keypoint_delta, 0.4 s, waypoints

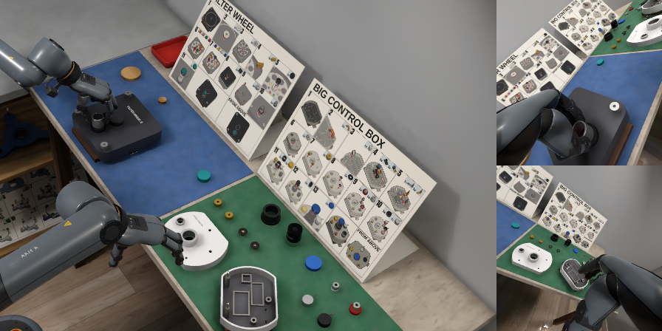R -115 1084 810, 0 100 0, 94 0 35, 96, tips 17 -13 122, 29 106 123, 6 107 125, -18 107 121. L -300 1230 1359, -1 100 1, -98 -1 -19, 24, tips 17 -27 124, 25 -67 125, 6 -66 124, -13 -40 60. Base. Camera 2180, 6 71 70, 100 -8 0

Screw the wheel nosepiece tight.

R500500500 L499501502519500520486500478t502481495i499511497m500508497r500499498 B500500500
